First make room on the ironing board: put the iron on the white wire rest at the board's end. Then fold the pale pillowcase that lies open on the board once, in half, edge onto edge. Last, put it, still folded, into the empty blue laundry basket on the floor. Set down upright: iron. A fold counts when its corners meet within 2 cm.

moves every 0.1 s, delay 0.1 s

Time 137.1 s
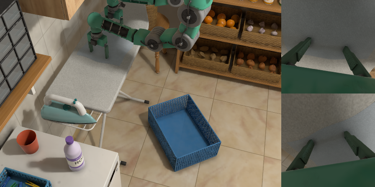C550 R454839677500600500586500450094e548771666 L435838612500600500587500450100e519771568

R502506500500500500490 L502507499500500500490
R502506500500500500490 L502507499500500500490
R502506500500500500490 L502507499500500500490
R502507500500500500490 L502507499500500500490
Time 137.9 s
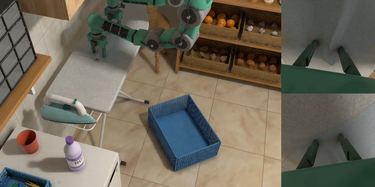C550 R454840676500600500586500450062e548771667 L435840612500600500587500450066e519772569

R502507501500500500490 L502508499500500500490
R502507501501499500490 L502508499500500500490
R502508501501499500490 L502508498500500500490
R502508501500500500490 L502508498500500500490
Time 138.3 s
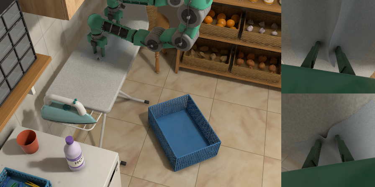C550 R454841676500600500587500450042e548771667 L435841612500600500587500450045e519772569

R503508501500500500490 L501508498500500500490
R503508501500500500490 L501508498500500500490
R503508501501500499490 L502508497500500500490
R503507501501500499490 L502507497499500500490
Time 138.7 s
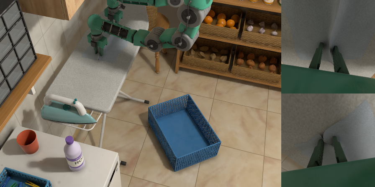C550 R454842676499600499586500450026e548772667 L435842612500600500587500450026e518772569

R503507501500499500490 L502506497499500500490
R503506501500499500490 L501505498500500500491
R503504501501500500491 L501502498500500500493
R502500501501500500492 L501498498500500500495
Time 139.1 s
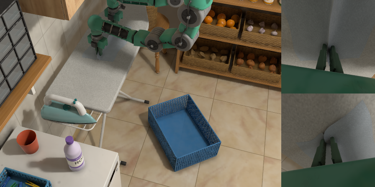C550 R454842676500600499587500450015e548772667 L435842612500600500587500450010e519772569

R502493501500499499494 L501489499
R501484501 L500481499500499500500
R500474501500497500500e501490500 L499473500500497500500e500498500
R500467501501494500500 L500467499499494500500
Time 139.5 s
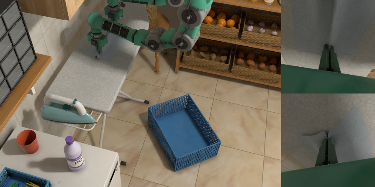C550 R455838677500600499587499451003e548771667 L435838612500600500587500451002e519772568

R500462501501491500500 L500462500499491500500
R500460500500490500500 L499460500500490500500
R500462500500490500495 L500463500500490500500
R500468500500491499500 L500468500500491500500
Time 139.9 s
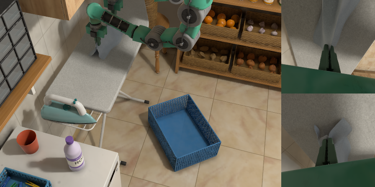C550 R455823677500600500592500461003e549766666 L435823612500600500592500461002e519770568

R500477500500493499500 L500476500500493499500
R500485500500496500500 L500485500500495499500
R500493500500498500500 L500493499
hold
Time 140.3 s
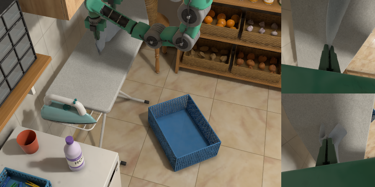C550 R454812676500600500596500471002e548763667 L435812612500600500596500472002e518767569

hold
hold
hold
hold
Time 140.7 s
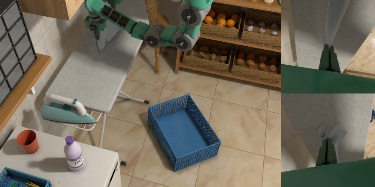C550 R454812677500600500596500471002e548762667 L435812612500600500596500472002e518766569

hold
hold
L501501499
hold
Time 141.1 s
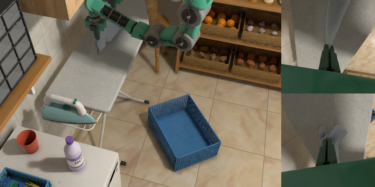C550 R454812677500600500596500471002e548762667 L435812612500600500596500472002e518766569

hold
hold
hold
hold
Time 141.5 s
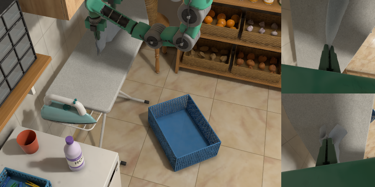C550 R454812677500600500596500471002e548762667 L436812612500600500596500472002e518767569

hold
hold
hold
hold
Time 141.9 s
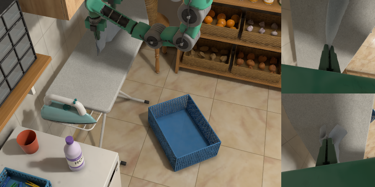C550 R454812677500600500596500471002e548762667 L436812612500600500596500472002e518767569

hold
hold
hold
hold
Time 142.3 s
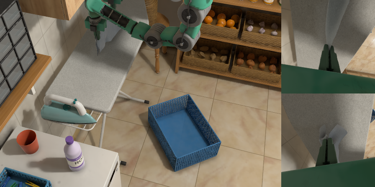C550 R454812677500600500596500471002e548762667 L436812612500600500596500472002e518767569

hold
hold
R503502500501500502500 L503502499500500502500
R507504498501500504500 L507504498501500504500
R515509496502500507500 L515509496502500507500
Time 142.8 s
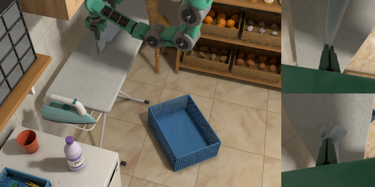C550 R454812677499600500596501471002e549763666 L436812611499600500596501472002e519767568

R519512494504500510500 L519512494503500511500
R524515492505500514500 L524515492504500514500
R526516491505500516500 L526517491505500516500
R526517492506500517500 L526518491506500517500
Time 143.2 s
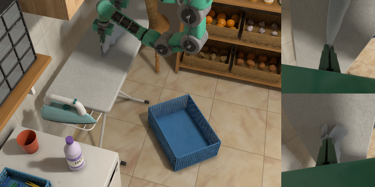C550 R462817674484599505594517472002e565772664 L443817609484599504595517472002e533776562

R524517493506500518500 L524517492506500518500
R522517493506500519500 L522516492506500519500
R522516493506500519500 L522516493506500519500
R521516494507500520500 L521516493506500519500
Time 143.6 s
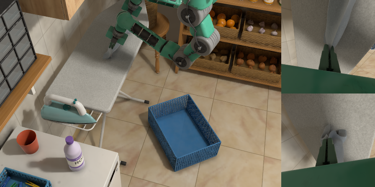C550 R473824671459591512587542474002e592779662 L454824606459590512587543474002e558784548

R520516494507500520500e536501502 L520516493506500519500e545488461
R521516494506500519500e553496508 L521516493506500519500
R522515493506499519500 L521515493506500519500
R524515494506499517500 L522514493505500517500
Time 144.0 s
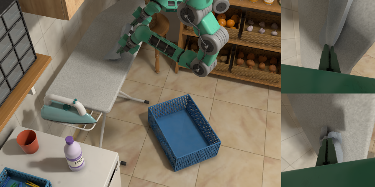C550 R481830669437575519572566478002e616779664 L463830603436575518572566479002e577782533

R521511494505500514500 L521511493505500515500
R520510493504500511500 L520509494504500512500
R519507494503500509500 L520507494503500509500
R518506495502500507500 L518504495502500507500
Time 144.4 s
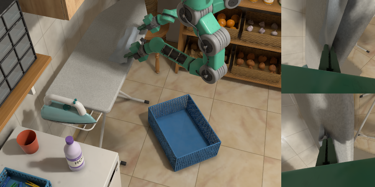C550 R491835666422558523556581484002e630776671 L472835601422558523556581484002e585778519

R515504496501500506500 L515503495502500505500
R511503497501500504500 L510502496501500504500
R507503498e502498505 L506502497e499502491
R503501499 L503501499500500501500
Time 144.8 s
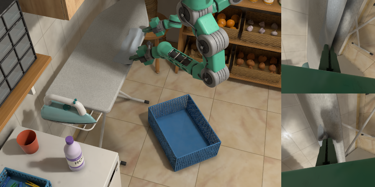C550 R497836664417551524548586486002e635773677 L479837599417551524549586486002e585776511

hold
hold
hold
hold
hold
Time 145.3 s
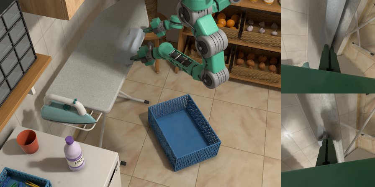C550 R498836664417550524548586486002e635773678 L480837599417550524548587485002e584777510

R501501500
hold
R501501500
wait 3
R500501500501500500512 L500500499500500500512
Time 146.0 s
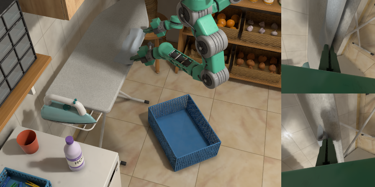C550 R498837664417550524548586486002e635773678 L480837599417550524548587485002e584777510

hold
hold
L500500500
hold
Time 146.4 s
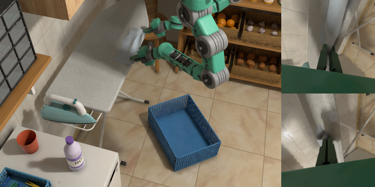C550 R498837664417550524548587487004e635773679 L480837598417550524548586485012e585776510

hold
hold
R501500500 L501500500
R503500499500500500513 L503500499500500500512
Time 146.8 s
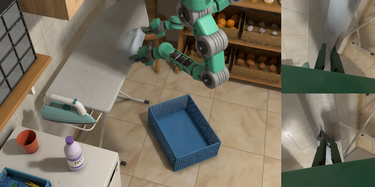C550 R498837664417550524548587486014e635773679 L480837599417550524548587485014e585777510

R507500498 L507500498
R510500497499500500524e504500510 L510500497500500500529e498497495
R511500496 L512501496
R512500495500500500527 L513501495500500500537
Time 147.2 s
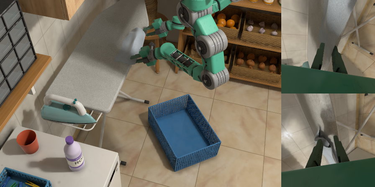C550 R502837663417550524548586486037e636772681 L483837598417550524548586486027e584775507

R513501496 L513501495
R512502497 L512502496
R510501497 L511501497
R509500497 L509501497
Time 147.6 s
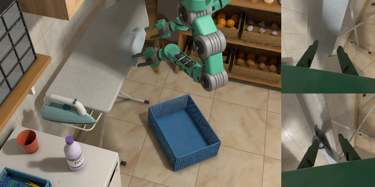C550 R507837661417550524548586486060e637771687 L488837596417550525548586486060e581773502

R507501498 L506501498
R505501499 L504501499
Re500506506 Le497506496
Re501507504 L501500500e498507497
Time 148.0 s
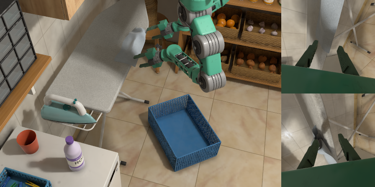C550 R510838661417550524548586486060e636769691 L491838595417550525548586486060e579772499

Re500506502
R500500500
hold
R500500500500500500511
R501498502500500498500 L500500500
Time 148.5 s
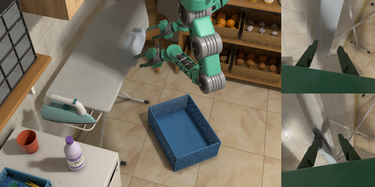C550 R510838660417550524548586486060e636770692 L491838595417550524548586486060e579774498

R503494505499500496521
R506486511497501491500e519491482
R508479516496501487520e527490466
R507477519495500484500
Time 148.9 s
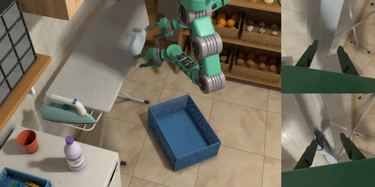C550 R511835663421556524554583484075e641768688 L491838595417550525548586486060e579774498

R505479521494500482500
R498484521494500481506e490517441 Le500499500
R491491521493499479500e464535451 Le500498500
R485498521493499477507e441544467
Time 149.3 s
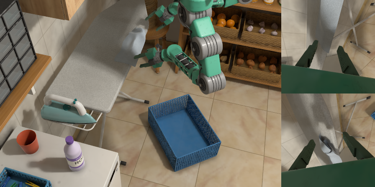C550 R513826672438576519573565478091e646769666 L491838595417550524548586486060e579774498

R480504521493499477500e426542486
R479506522493500476507
R478506522492500475500
R480505520493500477500
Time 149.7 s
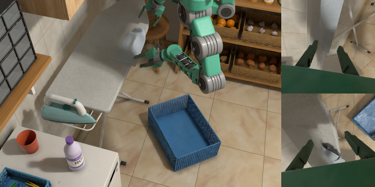C550 R505827681466593510590536474103e618785656 L491838595417550524548587486060e578773498

R482503518494500479500
R486502514496500484500
R490501510497501489500
R496502505498501494500
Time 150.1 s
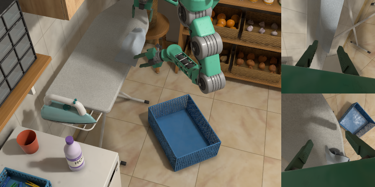C550 R497828688494600501596506472104e589788662 L491837595417550524548587486060e578773498

hold
R500500500
hold
hold
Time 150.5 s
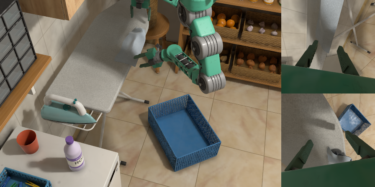C550 R496828689500600500596500471104e585787663 L491838595417550524548586486060e579773498

hold
R503500497501499502493
R506499494502499505487
R511498489504500510500
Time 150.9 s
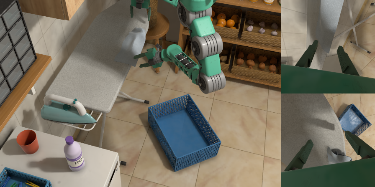C550 R496828689498600500596502472104e586787663 L491838595417550524548587486060e579773498

R514496485505500515480
R518494480506500520500
R520492477507500522483
R521492476507500523500
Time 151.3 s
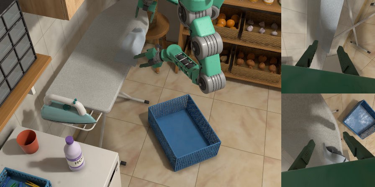C550 R502827683478597507593523473085e606788658 L491838595417550525548586485060e579773498

R519491476507500524491
R514494473507500524500
R507498469507500523488
R499503465507500522500
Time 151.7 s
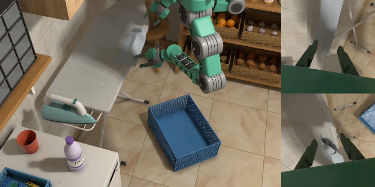C550 R510823674450585515582552476069e638776662 L491838595417550525548586485060e579773498

R493507463506499520500
R488509463505499519500
R488509465505500517500
R491507473504500513500
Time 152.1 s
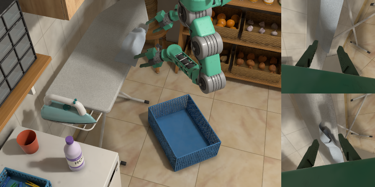C550 R509826658425562522560578483060e638773690 L491838595417550525548586486060e579773498

R494504483502500509500
R498503492
R499501497500500501500
hold
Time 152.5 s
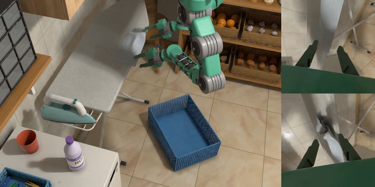C550 R506828649417550524548587486060e627777697 L491838595417550524548586486060e579773498

R500500500
R501500500500500500490
R501500502
R501500504500501500481
R501500507500502500500
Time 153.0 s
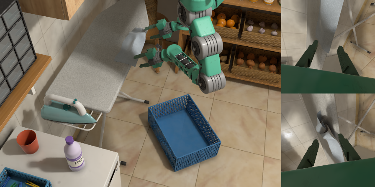C550 R506828649417550524548587486060e627777697 L491838595417550524548586486060e579773498

R501499510500503500476
R501499514500504500500
R501499516500505500500
R499500516500505500500 L498501500
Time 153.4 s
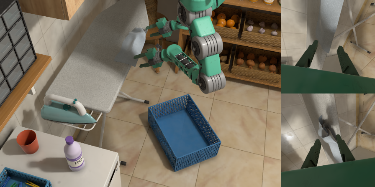C550 R507827653418550527547587484047e629776696 L491838595417550524548586486060e579773498

R495501514500504500500 L496501501
R490504512 L494501502
R486506509500501500500 L492501503
R483508508500501500500 L490502503
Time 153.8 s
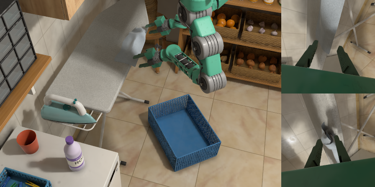C550 R505828660420550532546587481036e632777691 L489838596417550524548586486060e580774500

R482509507 L489502503
R483508506 L490502503
R485507505 L492501503
R489505504 L494501502
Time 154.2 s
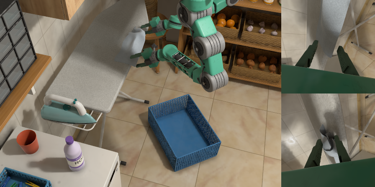C550 R497832662420550533546587481036e631781683 L485839597417550524548587486060e583776504

R493503503 L496501501
R497502501
R499501500 L500500500
hold
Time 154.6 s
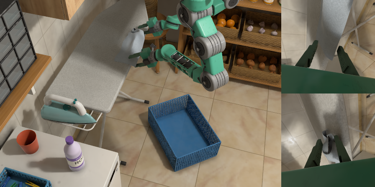C550 R494833664420550533546587481036e630783680 L483839598417550525548587486060e584777506

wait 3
R500500500500500500492 L500500500500500500488
R499500501500500500485 L500500500500500500476
R498501501
R498501500500500500478 L500500500500500500464
R498500500
